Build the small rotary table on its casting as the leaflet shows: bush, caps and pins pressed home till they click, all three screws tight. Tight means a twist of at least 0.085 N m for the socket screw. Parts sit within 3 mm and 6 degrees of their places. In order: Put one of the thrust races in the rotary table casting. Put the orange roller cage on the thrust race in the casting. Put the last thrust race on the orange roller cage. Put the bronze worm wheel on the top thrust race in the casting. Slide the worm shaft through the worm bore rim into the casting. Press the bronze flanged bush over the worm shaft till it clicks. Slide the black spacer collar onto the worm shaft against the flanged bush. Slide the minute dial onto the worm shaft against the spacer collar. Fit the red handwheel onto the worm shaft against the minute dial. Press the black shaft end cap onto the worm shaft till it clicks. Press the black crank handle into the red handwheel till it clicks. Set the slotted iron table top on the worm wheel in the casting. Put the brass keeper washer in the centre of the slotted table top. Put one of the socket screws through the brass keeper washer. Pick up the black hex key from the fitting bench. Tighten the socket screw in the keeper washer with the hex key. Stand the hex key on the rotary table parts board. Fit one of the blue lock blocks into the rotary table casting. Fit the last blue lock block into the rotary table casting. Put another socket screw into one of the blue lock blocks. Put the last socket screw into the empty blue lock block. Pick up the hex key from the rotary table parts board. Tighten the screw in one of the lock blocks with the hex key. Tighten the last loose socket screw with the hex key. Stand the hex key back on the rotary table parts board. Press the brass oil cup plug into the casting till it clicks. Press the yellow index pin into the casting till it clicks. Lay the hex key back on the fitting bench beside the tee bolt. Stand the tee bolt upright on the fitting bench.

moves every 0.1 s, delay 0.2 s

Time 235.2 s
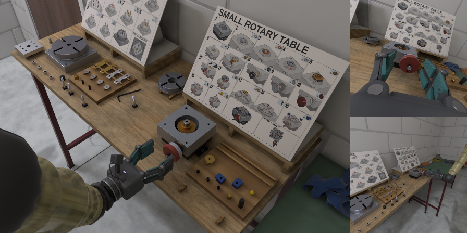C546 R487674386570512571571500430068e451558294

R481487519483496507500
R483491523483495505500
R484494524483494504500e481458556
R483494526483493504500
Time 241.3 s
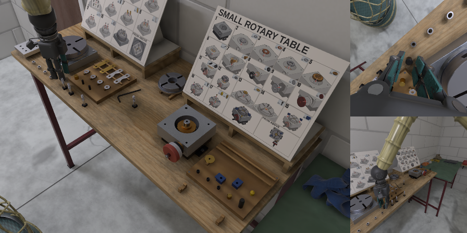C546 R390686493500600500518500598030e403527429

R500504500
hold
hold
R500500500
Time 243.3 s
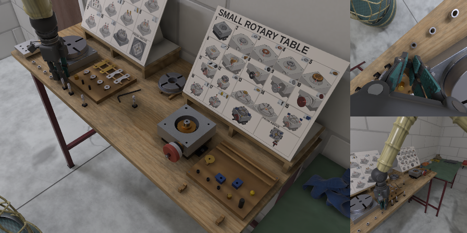C546 R390688493500600500517500599016e403529430

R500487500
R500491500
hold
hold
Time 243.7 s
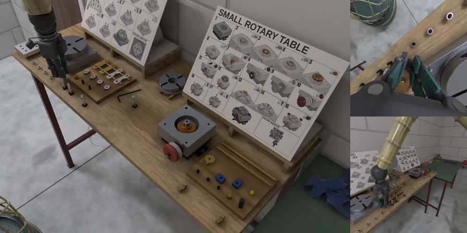C546 R390684493500600500517500599017e403526427

hold
hold
hold
hold
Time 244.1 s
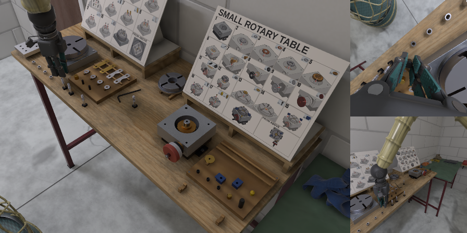C546 R390683493500600500517500599016e404526427

hold
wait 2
R500495500
R500490500
R500481500
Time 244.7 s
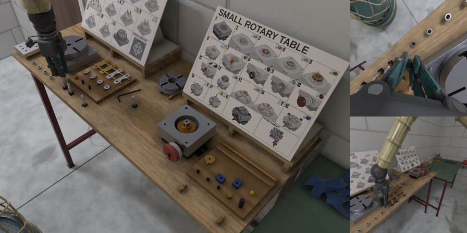C546 R390683493500600500517500599016e404526427

R500473500
R501469500500501500500e505485479
R504469497500503500500
R514472490501507500500
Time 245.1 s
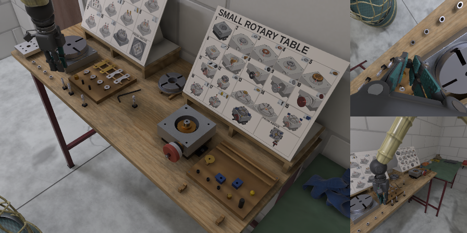C546 R390675493500600500517500599016e403522422

R524477483501512500500
R530485478501515499500e505485474
R533491476501517499500
R534495476502518499500
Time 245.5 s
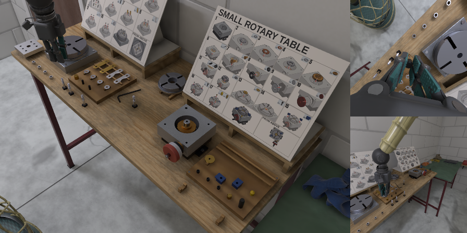C546 R396663489500600501528499596016e405514411

R533496475502517499500
R530496475503517498500e498489481
R528498475504517498500
R527500476505517499500
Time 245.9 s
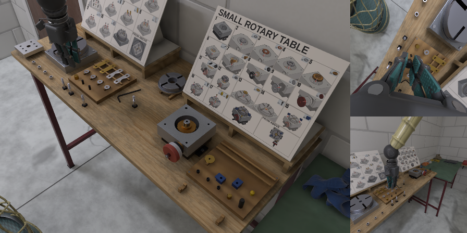C546 R411660478502600504551496586016e406509401

R524501477506516499500
R523502476507516499500
R523502476507516499500
R523502476507516499500e497493488
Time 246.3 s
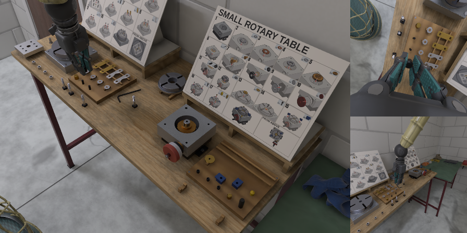C546 R423660468505599511571489569016e405505393

R522501477507516499500
R522502477507516499500
R522502478507516499500
R523502478507516499500
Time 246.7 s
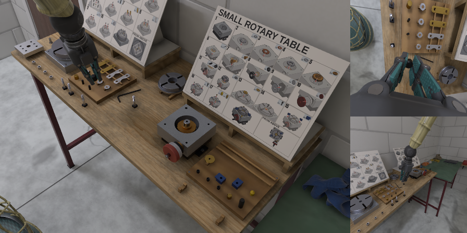C546 R433661457510597520586482548016e404502388

R523502477507516499500
R523502476507516499500
R523502476507516499500
R522502476507516499500
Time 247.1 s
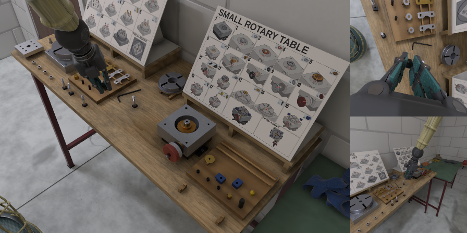C546 R443662447516595528594477524016e404501384

R523502477507516498500
R522502477507516499500
R521502476507516499500
R521503475508515498500
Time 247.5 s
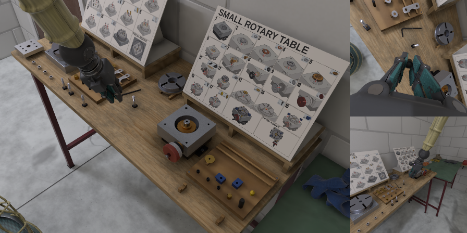C546 R453663437525591533597474497016e407501381

R520504474510514498500
R517505473512512497500
R514505472514510496500e529513460
R511506473515508496500e533517452
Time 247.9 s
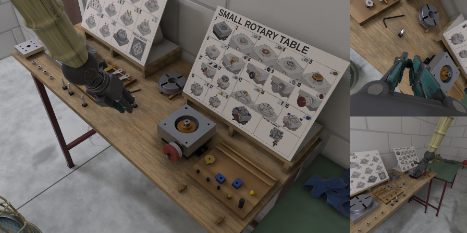C546 R462665426534586538593475472016e413503373

R510506473516507495500
R509506473516506495500e535527440
R509506473516506495500
R509506473516506495500e529536435
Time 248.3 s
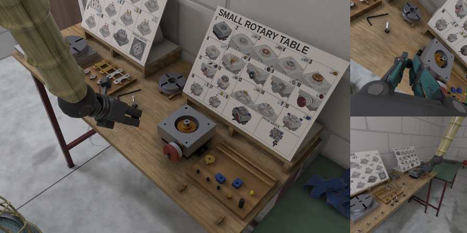C546 R468667414545573551587478455016e427510352

R509506473517506495500e525539438
R510506473516506495500e521537448
R510506473516506495500e517538450
R509505472516506495500
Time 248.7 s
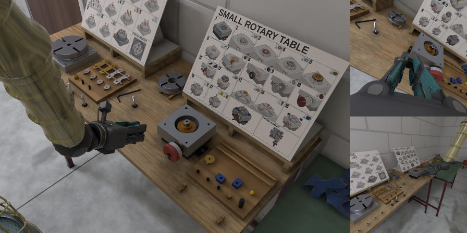C546 R472670402554556562581485443016e440524325

R509505473516506494500e511542451
R511507476516506493500e514541467
R512509479516505493500e516540482
R513512482515503491500e518543487
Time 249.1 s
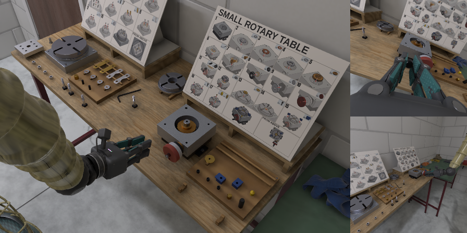C546 R476672390564536568575494434016e446541303

R514513486514501489500
R514512492511500489500
R514510497508500491500
R512506503505500495500
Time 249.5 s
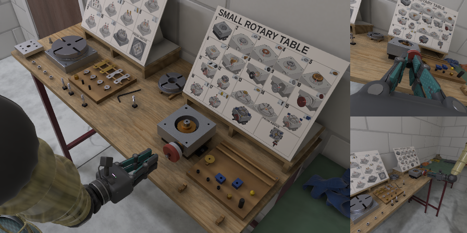C546 R482677382570512571571500430016e452560295

R508501509
R504498509
R501498506
R500499503
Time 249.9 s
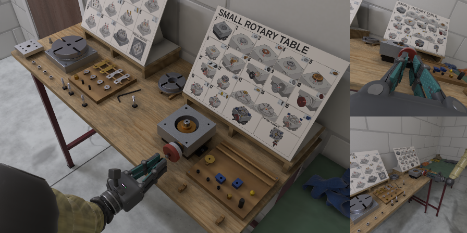C546 R488680382570500571571501430016e454572288

hold
hold
hold
hold
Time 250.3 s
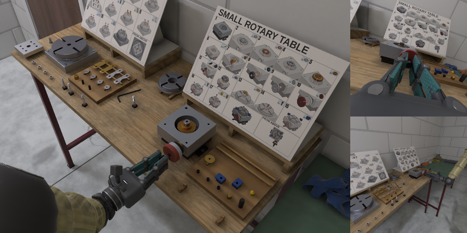C546 R488679384570500571571500430016e454573288

hold
hold
R498499501
hold
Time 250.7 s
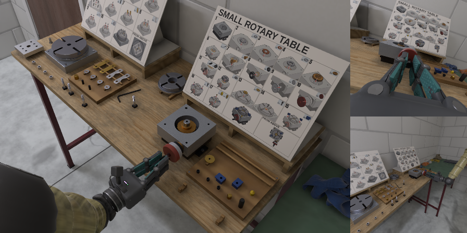C546 R489680383570500571571501430016e454573288

hold
hold
hold
hold
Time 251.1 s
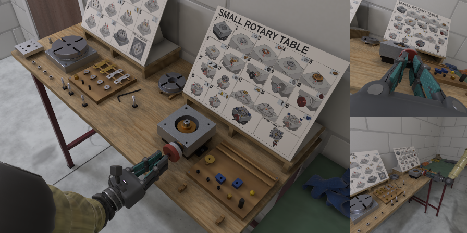C546 R488680384570500571571500430016e454573288

hold
hold
hold
hold
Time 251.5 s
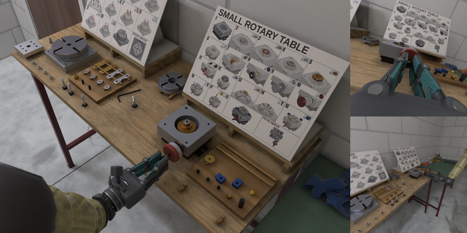C546 R488680384570500571571500430016e454573288

R500499500
R500498501
hold
R501500502
R502500502
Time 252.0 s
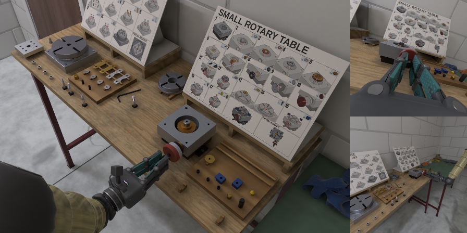C546 R489680384570500571571500430016e454573288

R501500502
R501499503
R502499503
hold
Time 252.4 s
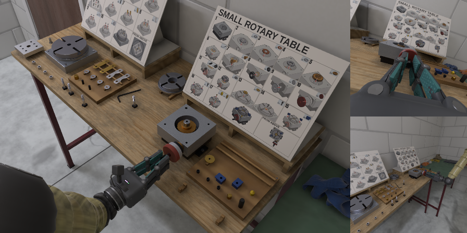C546 R489680384570500571571500430016e454573288

R500500501
hold
hold
hold
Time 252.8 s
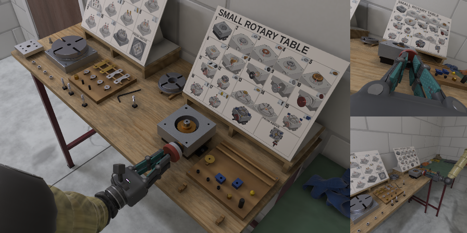C546 R490680385570500571571500430016e454574288

hold
R499499501
hold
hold
hold
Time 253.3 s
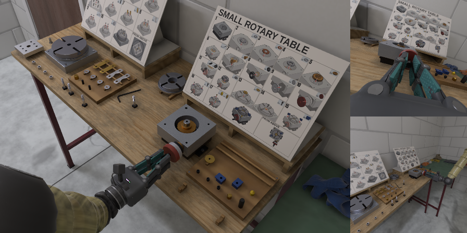C546 R490680385570500571571500430015e454574288

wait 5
R501499501
R502499502
R502499503
R502499503
R502499503
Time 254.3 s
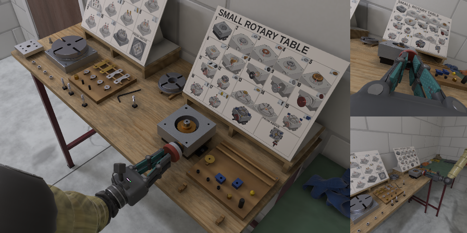C546 R490680386570500571571500430015e454574288

R502499503
R502499503
R503499503
R504500504
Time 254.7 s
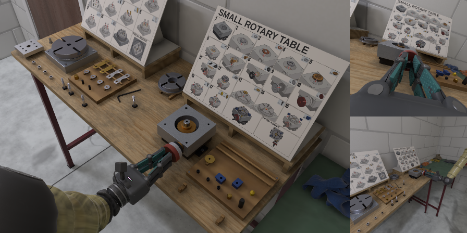C546 R491680386570500571571501430015e454574287

R504499505
R504499505
R505499505
hold
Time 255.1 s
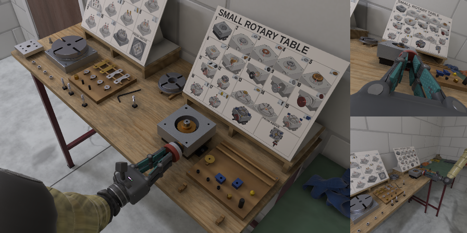C546 R491680386570500571571501430015e454575287

R505499506
hold
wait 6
R504499504
R502499503
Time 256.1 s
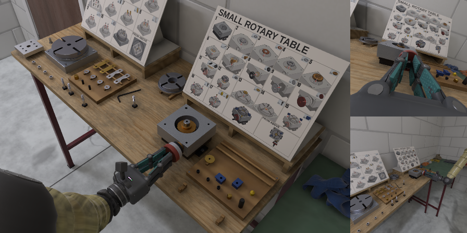C546 R491680387570500571571501430015e454575287

R501499501
R500499499
R498499499
R497499498
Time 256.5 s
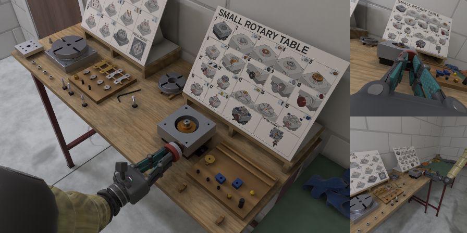C546 R491680386570500571571501430015e454574288

hold
hold
hold
hold
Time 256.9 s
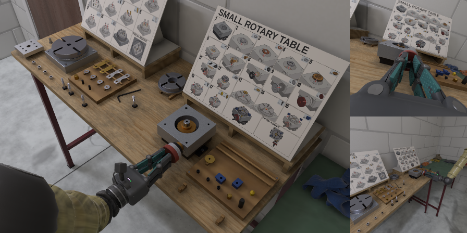C546 R491680386570500571571500430015e454574288

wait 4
R500499501
R501499503
R502499504
R502499503
R502499503
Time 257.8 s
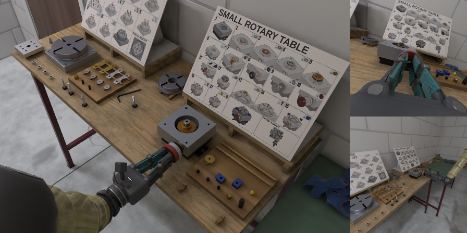C546 R491680386570500571571501430015e454574288

R504500504
R505499505
R505499506
hold
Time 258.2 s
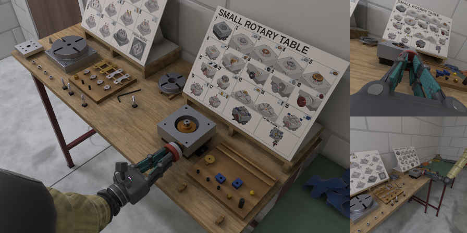C546 R491680386570500571571501430015e454575287

R506499506
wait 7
R504499505
R503499504
R502499503
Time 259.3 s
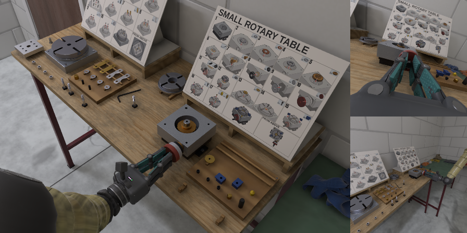C546 R491680386570500571571501430015e454575287

R501499502
R501499501
hold
hold
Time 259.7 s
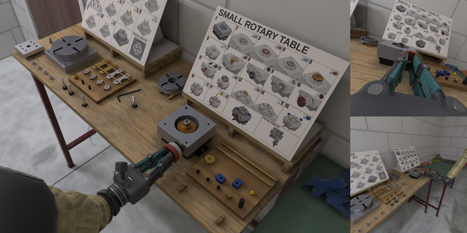C546 R491680386570500571571501430015e454574288

hold
R501499501500500500519
hold
hold
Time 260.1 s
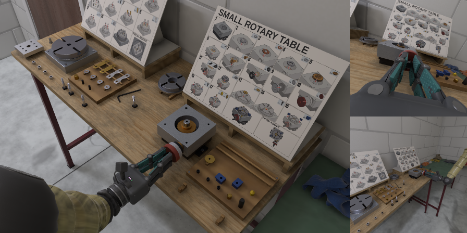C546 R491680386570500571571501430016e454574288

hold
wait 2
R498499499
R496499498
R494498496
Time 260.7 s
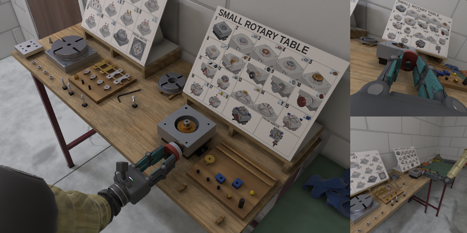C546 R492680386570500571571501430035e454574288

R493498495
R493497495
R493497495
R494498495
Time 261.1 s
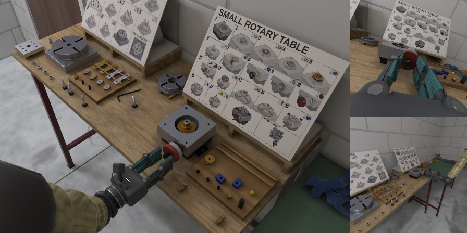C546 R490679385570500571571501430035e454572288

R496499497
R498499499
hold
hold
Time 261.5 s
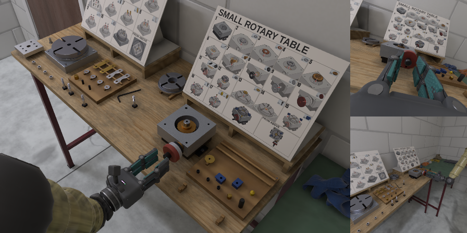C546 R487678383570500571571501430035e454570289

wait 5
R499498500498500501492
R499496500495500502500
R498492501491499504500
R498488501487499506500
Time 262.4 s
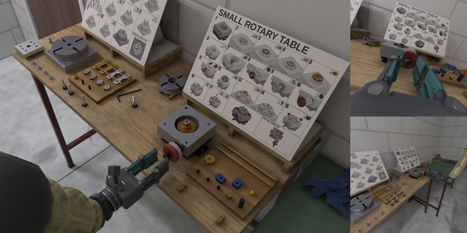C546 R487678382570501571571500430033e454569290

R498486500485499507500
R497487500484499507500
R499487500484499508500
R502489499485499509500
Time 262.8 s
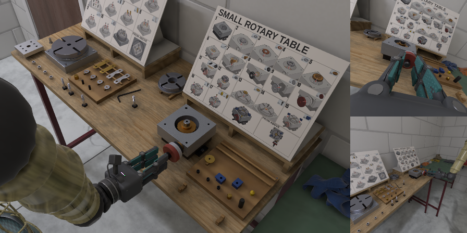C546 R487674382568519570572494431027e450549301

R505491500485499510500
R507492500485499510500e476459538
R509492500486498511500
R511494500486498511500
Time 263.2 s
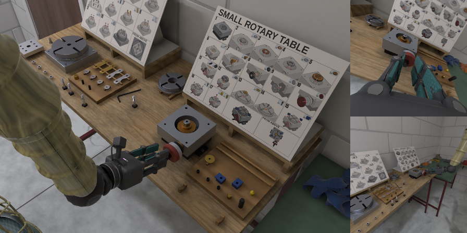C546 R488670382563543565575488435027e441528317

R512495499486498511500e480479510
R511496499486498512500e483487491
R511494499486499512500e487493480
R511494498486499511500
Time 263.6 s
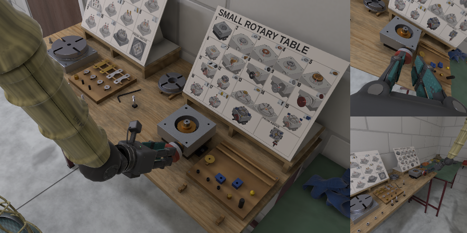C546 R492667382552565555579487440027e432516326

R511495499486498511500
R512495499486498511500
R513494497487498511500e502506490
R514495494487499511500
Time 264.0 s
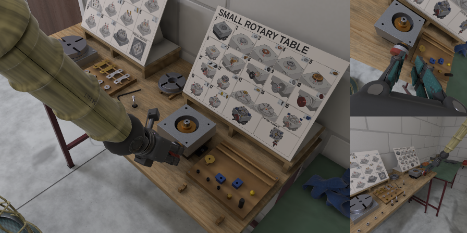C546 R497665381539583540582489444027e428514319

R519496492487499512500e510505512
R526498489487499512500e514507521
R534502483489499510500e517510526
R539505477492499507500e519512528
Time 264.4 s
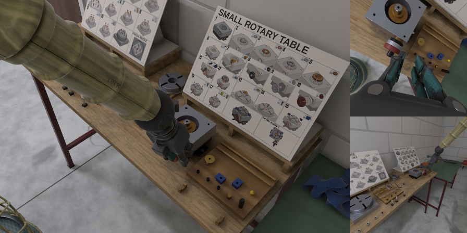C546 R504663378523595523585492448027e430516318

R541505476494499506500
R541504477494500505500
R540505477494500505500
R539506477494500504500
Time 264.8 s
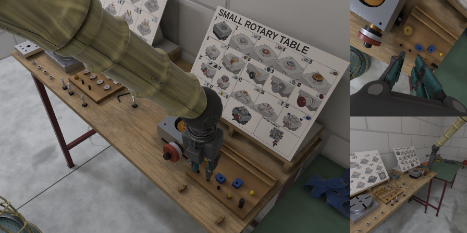C546 R521664370509599511587497450027e438522327

R537509477495500504500
R532512480495500504500
R519516487e516523503
R507518495
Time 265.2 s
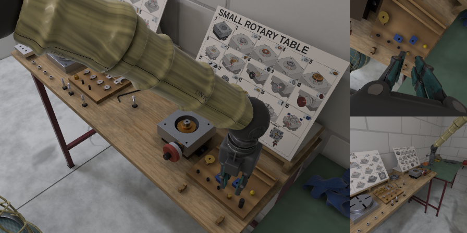C546 R538667360502600503587500450027e448533330

R499514499
R498507502
R497502502
R497499503
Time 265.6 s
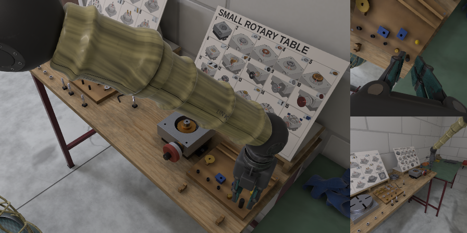C546 R544675355499600500587501450027e453541331

hold
hold
hold
hold
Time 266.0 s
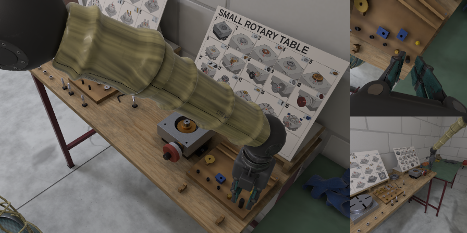C546 R543676356500600500587500450027e453540332

hold
hold
hold
hold
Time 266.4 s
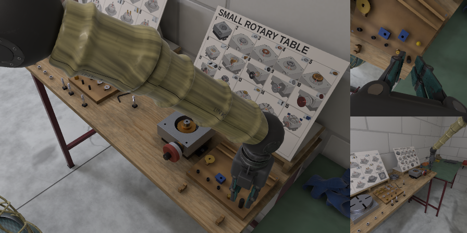C546 R543675357500600500587500450027e453541332

R500500499
hold
R497499501
R497502502
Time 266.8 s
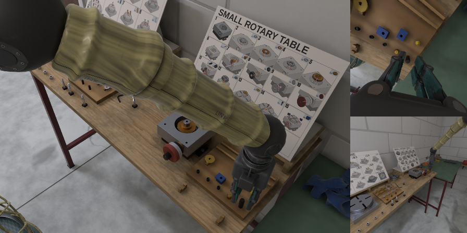C546 R544676356500600500587500450027e454541332

R498506501
R499509500
R500510500
R500508499
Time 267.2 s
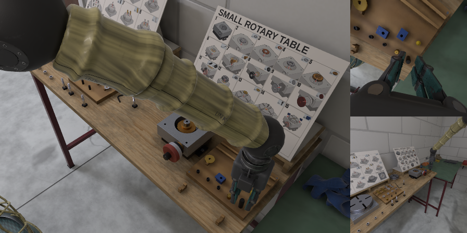C546 R543678356500600500587500450027e454541332

R501506499
R501504499
hold
hold
